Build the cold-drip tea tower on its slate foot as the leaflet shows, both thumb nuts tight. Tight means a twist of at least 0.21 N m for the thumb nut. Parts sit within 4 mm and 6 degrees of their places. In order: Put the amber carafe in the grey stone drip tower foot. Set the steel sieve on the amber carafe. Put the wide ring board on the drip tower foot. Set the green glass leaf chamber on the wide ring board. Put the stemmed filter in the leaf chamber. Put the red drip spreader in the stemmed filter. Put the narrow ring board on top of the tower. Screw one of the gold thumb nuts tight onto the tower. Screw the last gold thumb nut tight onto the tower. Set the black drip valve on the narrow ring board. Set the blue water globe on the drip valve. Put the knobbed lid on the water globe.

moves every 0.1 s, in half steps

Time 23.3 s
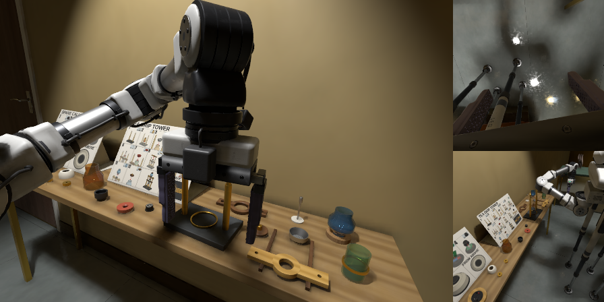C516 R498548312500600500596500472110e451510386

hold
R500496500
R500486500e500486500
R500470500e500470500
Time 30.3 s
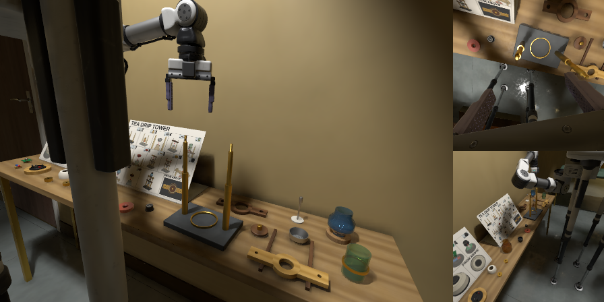C516 R475517402501600500600499504101e389481422

R423512559500488500500e405502428
R423514557500488500497e415508428
R423516555500488502500e423498421
R421520553500488502496e433510427
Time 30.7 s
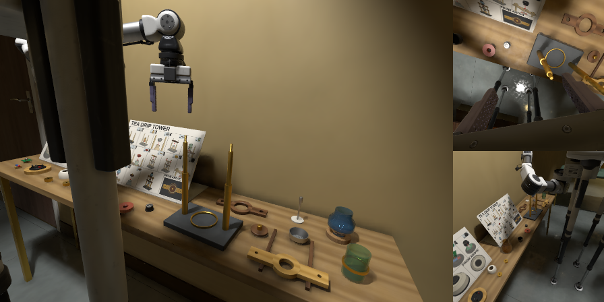C516 R459521414501600499599500513094e371482407

R421522551502488500500e441506425
R421524549502488500500e447506427
R419526547502488502500
R419526545500488502495e461516437
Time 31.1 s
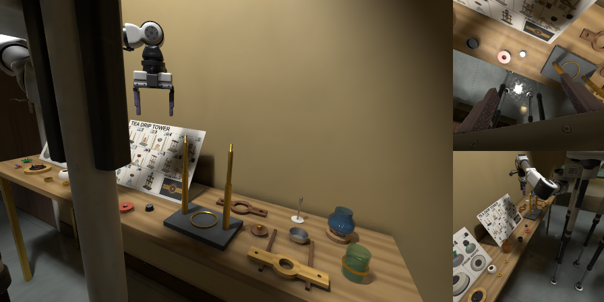C516 R442525424500600500598500521090e359485392

R417528544500488500500e465516439
R415530542500488500500
R417532538500488500500e473510442
R419536536502488502496e481494440
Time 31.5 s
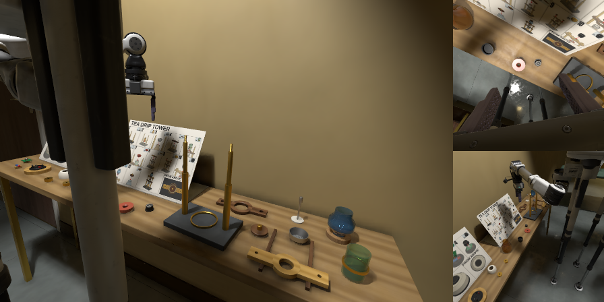C516 R425532433501600499596499529085e353489380

R417534536502488502500
R417534534500490500500
R417538534500490500500
R417540534500488502496
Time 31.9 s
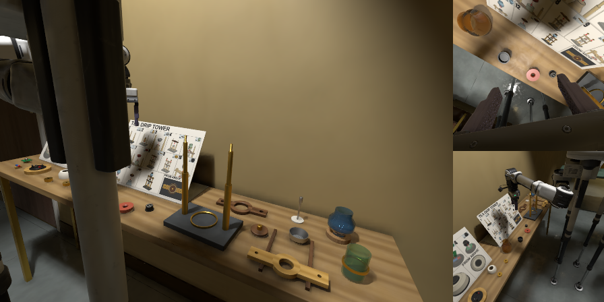C516 R407539440501600500593499537081e349492371

R417538534502488502500
R417536536502490500500
R417536534500490500500
R419538534500490500495
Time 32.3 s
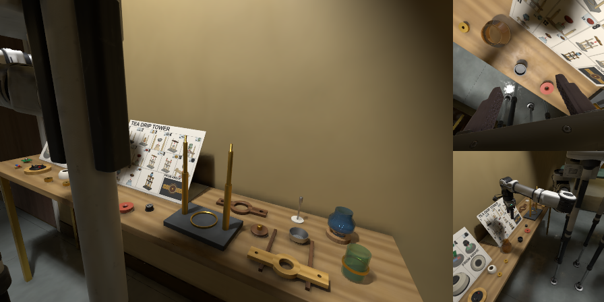C516 R390547447501600500590499544077e348498367

R421540531500488502500
R423544529500486502500
R434550525502490502500
R446554521502494500500
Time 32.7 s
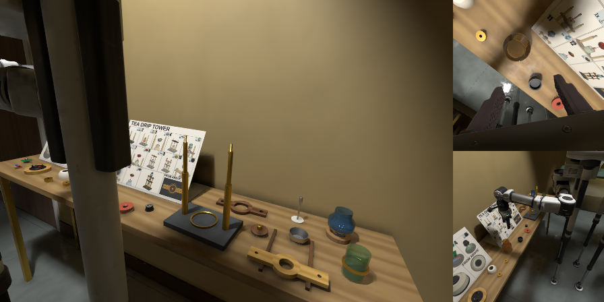C516 R374556453500600500586500551072e347503366

R460552515500496500500
R468548511500496500503
R478540508
R486534506502498502500
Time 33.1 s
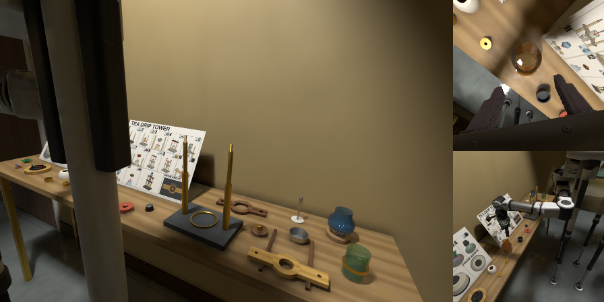C516 R367566455501600500585500553072e347508367

R492524504
R494516500500498500503
R496508500500500500503
R500502500500500500503
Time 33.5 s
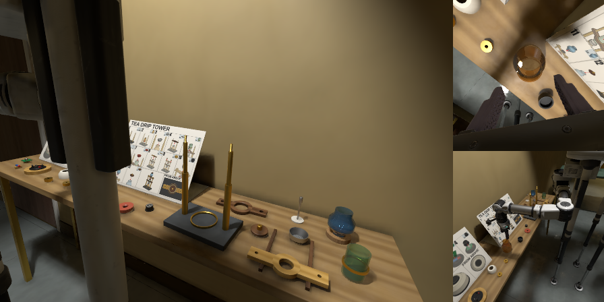C516 R366570455500600500584500554075e347509367

R500500500500500500495
hold
hold
R500500500500500500505
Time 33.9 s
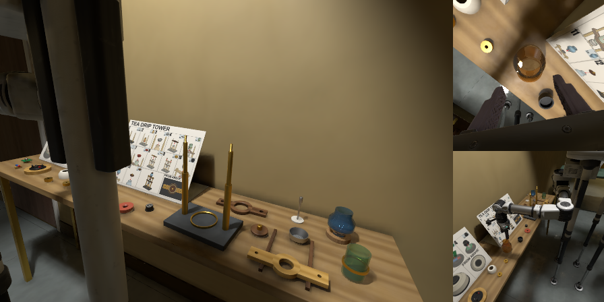C516 R366570455500600500584500554070e347509367

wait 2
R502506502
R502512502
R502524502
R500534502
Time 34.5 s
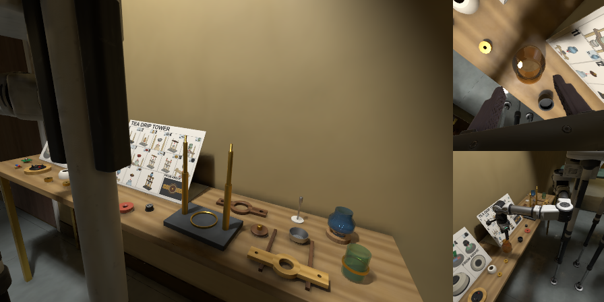C516 R366573456500600500584500554070e347511367

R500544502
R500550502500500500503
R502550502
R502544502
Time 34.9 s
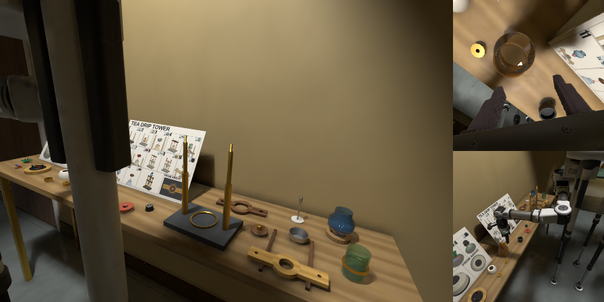C516 R366582456500600500584500554070e347515368

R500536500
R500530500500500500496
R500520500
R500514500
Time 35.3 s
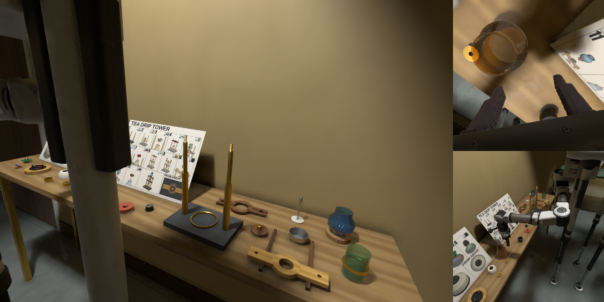C516 R366589456500600500584500554068e348518368

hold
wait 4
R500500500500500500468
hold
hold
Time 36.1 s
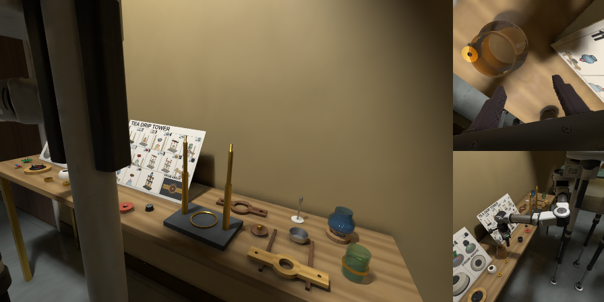C516 R366589456500600500584500554068e348519368

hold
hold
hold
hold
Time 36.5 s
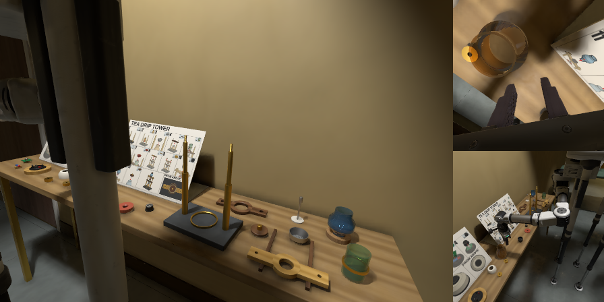C516 R366589456500600500584500554036e348519368

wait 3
R500496500500500500503
R500488500500500500510
R500478500
R500468500500500500523
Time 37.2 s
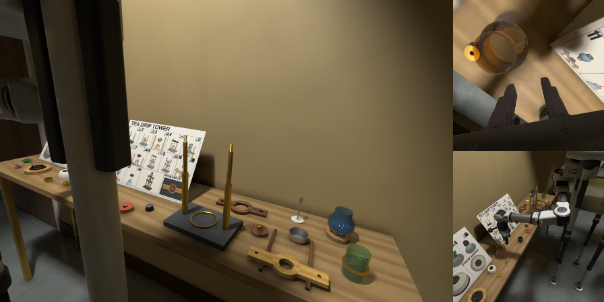C516 R366586456500600500584500554044e347517368

R496458502
R492452506500500500514
R478464514
R464478523500500500505
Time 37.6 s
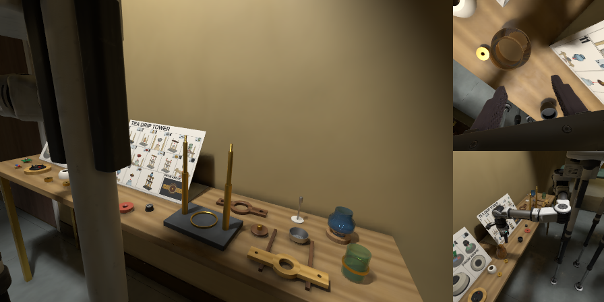C516 R363578458500600500584500554070e347513369

R457492529
R457500529
R462516525
R470532519
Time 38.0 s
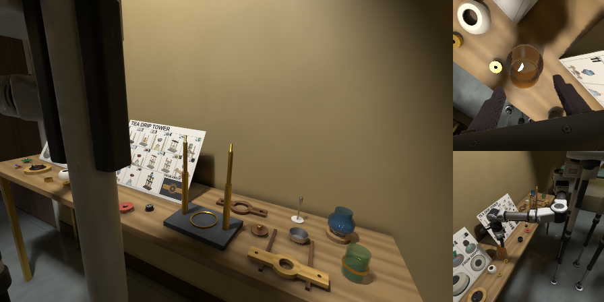C516 R355580463501600500584499554070e348513373

R482540510
R492538504
R500532500
R500528500
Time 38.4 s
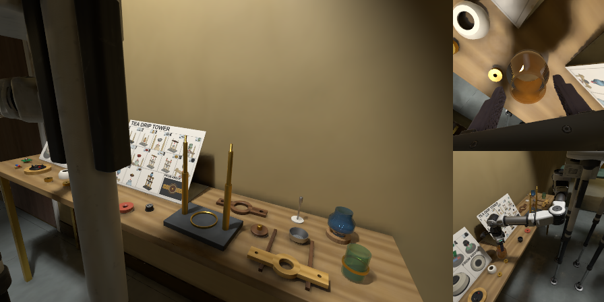C516 R353587464501600500584500554070e349516374

R500520500
R500512502
R500506500
hold
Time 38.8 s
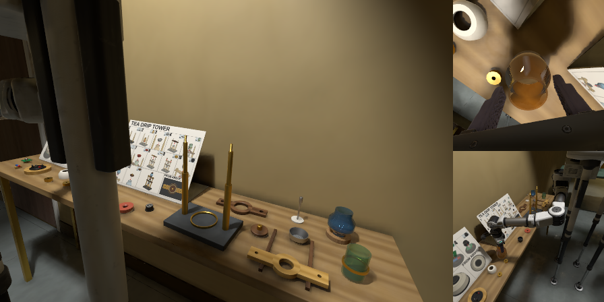C516 R353590464500600500584500554070e349518375

hold
hold
R500500500500500500466
hold
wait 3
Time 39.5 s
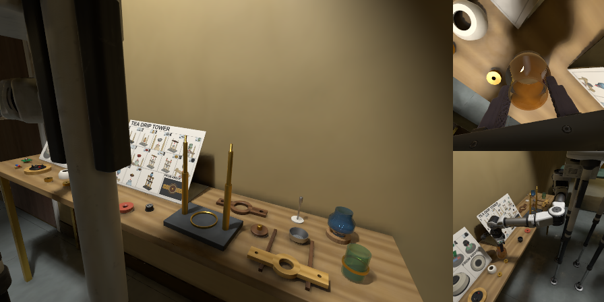C516 R353590464500600500584500554049e349518375

hold
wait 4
R500492500
R500482500
R500466500
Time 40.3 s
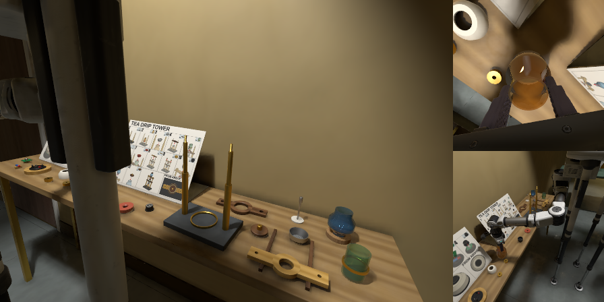C516 R353588464500600500584500554049e349517374

R500452500e498482496
R500434500
R504422498
R512412494
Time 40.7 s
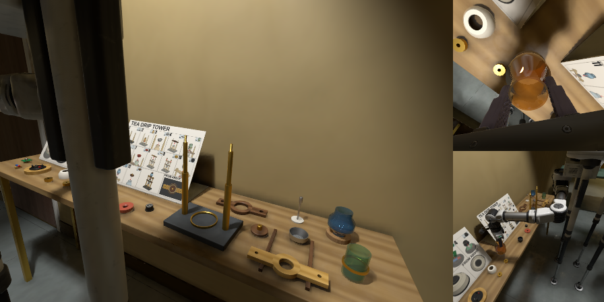C516 R354576464500600500584500554049e348512374

R522408490
R536412481
R550418477
R562428475
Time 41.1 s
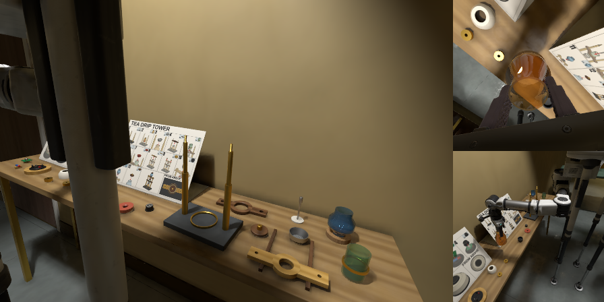C516 R361558461500600500584500554049e348502371

R567436471
R573442469
R575444467
R575444469
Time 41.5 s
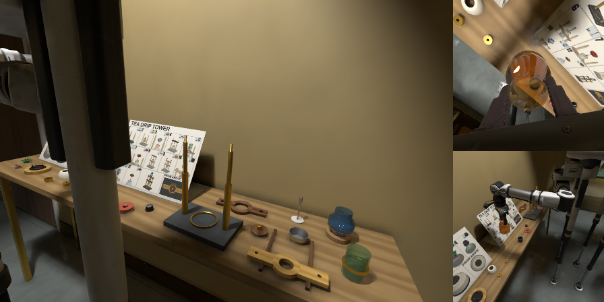C516 R375545455500600500584500554049e348495368

R575444469500498500500
R577444467
R577446467
R577446469
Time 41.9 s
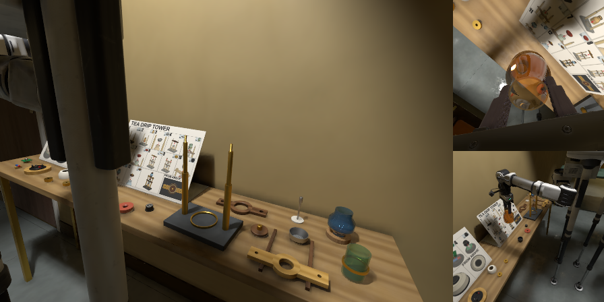C516 R391534448499600501584500555049e349488368

R575446469
R577446467
R577448467
R577450465
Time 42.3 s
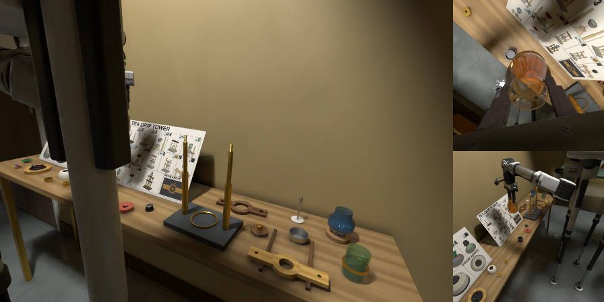C516 R407523441500600501584500555049e352481371

R577454463
R579458461
R583462460498498498500
R585466460e523486542
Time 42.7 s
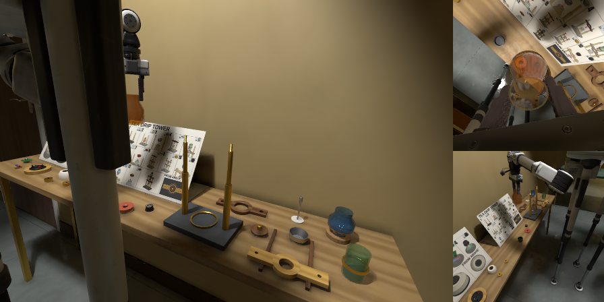C516 R423514433500600500583500555049e356473375

R585470458
R583474456500500500500e527494554
R585476454500498500500e531490559
R587482454
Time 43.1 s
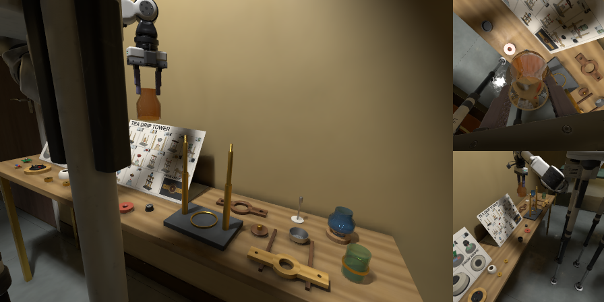C516 R441508425500600500583500556049e362471386

R585484454e543486563
R587488454500498500500
R587492454e557486567
R587494452e565488571
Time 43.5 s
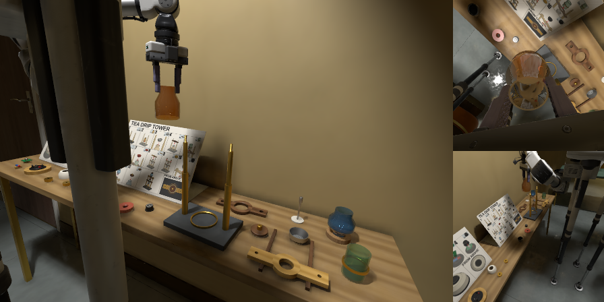C516 R459506415499600500582501557049e372466398

R587496450500500498500e571500579
R587498452500498498500e581500579
R587500452e591500572
R585504452e597502568
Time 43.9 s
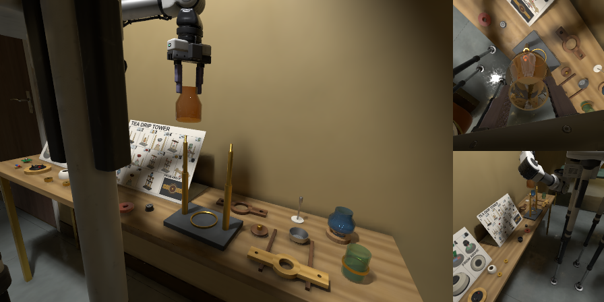C516 R477505405500600500582500558049e389466414

R579516455500498500500e597514564
R557546467e575532557
R532574483
R512584494
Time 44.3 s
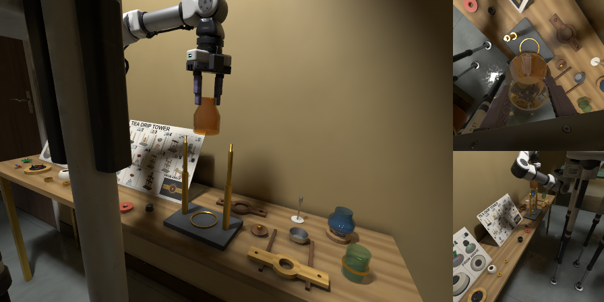C516 R489514399499600500581500559049e404470425

R502580498
R500572500
R498562502
R498550500
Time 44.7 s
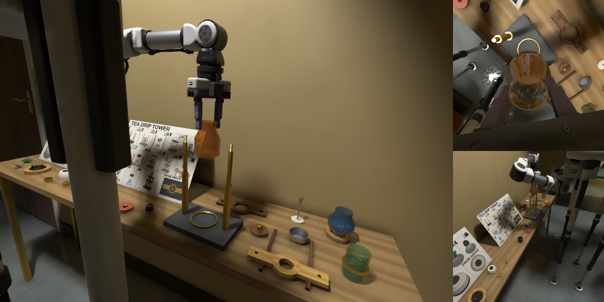C516 R490530398500600500581500559049e404476428

R498538500
R500526502
R500518502
hold
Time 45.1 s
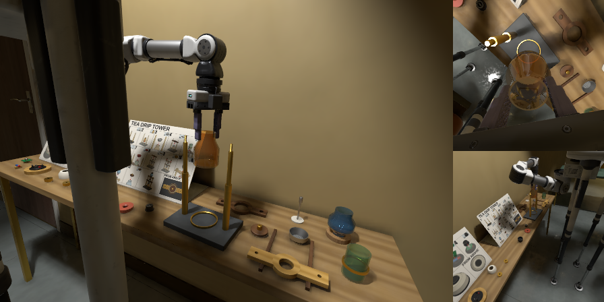C516 R489536399500600500581500558049e404478429

hold
hold
hold
R500506500
R500514500
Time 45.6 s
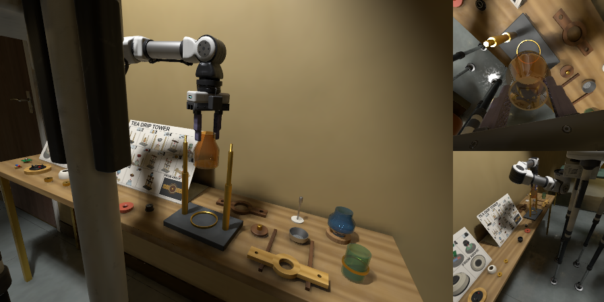C516 R489537399500600500581500558049e404478429

R500524498
R502532500
R500544500
R500556500
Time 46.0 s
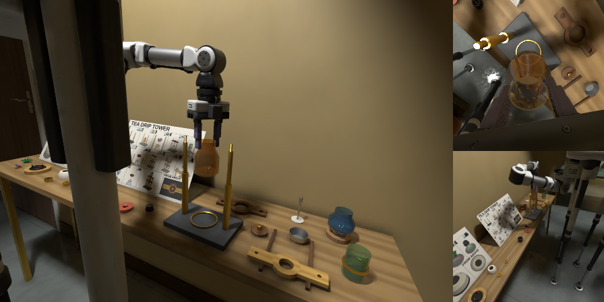C516 R490544399500600500581500558049e405481430

R500564500
R500566500
R500568498
R498568498
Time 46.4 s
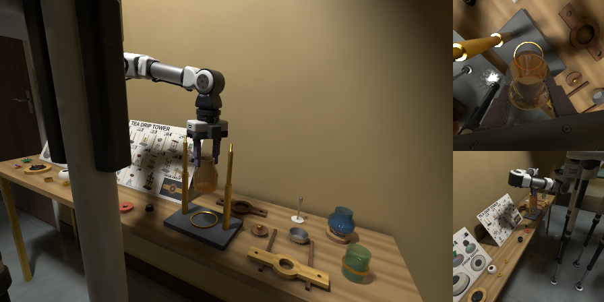C516 R489558398500600500581500558049e407486433

R500564500
R500560500
R500552500
R500546500
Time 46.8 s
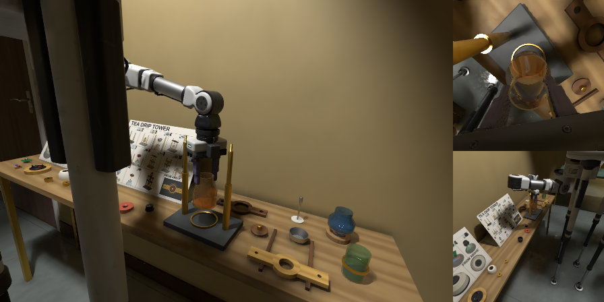C516 R489570398500600500581500558049e409492435

R500536500
R500528500
R500518500
R500512500
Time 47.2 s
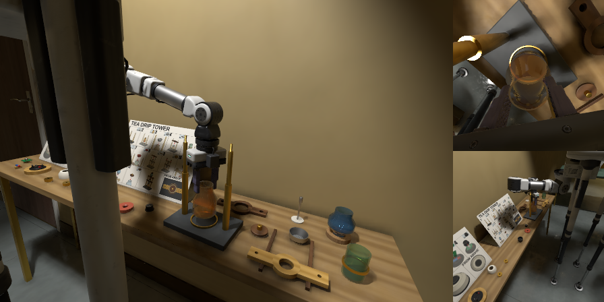C516 R489577399500600500581500558049e410496436

hold
R500502500
hold
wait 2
R500502500
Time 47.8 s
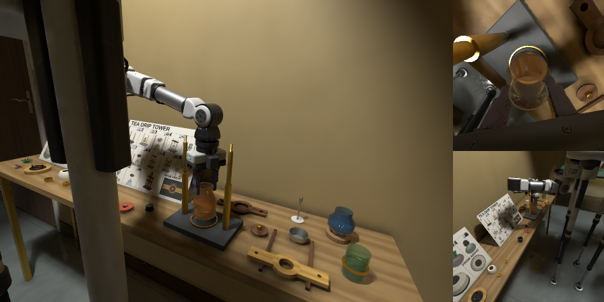C516 R489578398500600500581500558049e410496436

R500506500
R500508500
R500510500
R500510500
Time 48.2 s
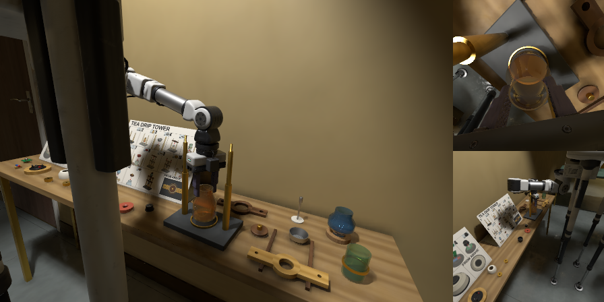C516 R489580398500600500581500558049e411497436

R500508500
R500508500
R500508500
R500510500
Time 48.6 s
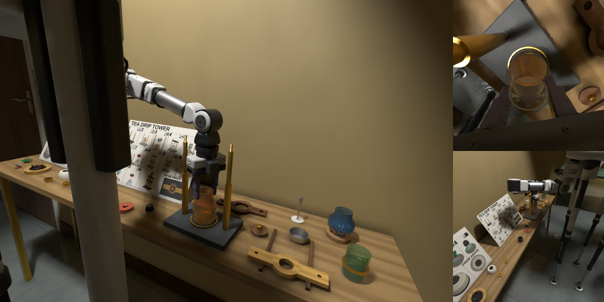C516 R490582398500600500581500558049e411498436

R500508500
R500506500
R500504500
hold
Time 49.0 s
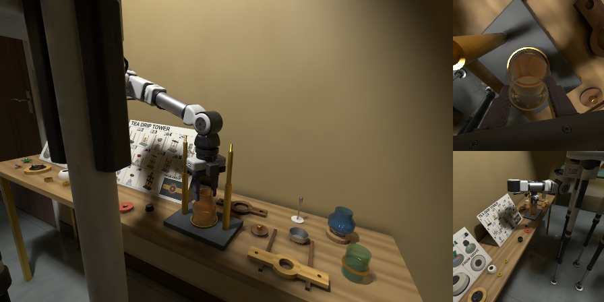C516 R490583398500600500581500558049e412499437

R500502498
R500504498
R500504500
R500502500
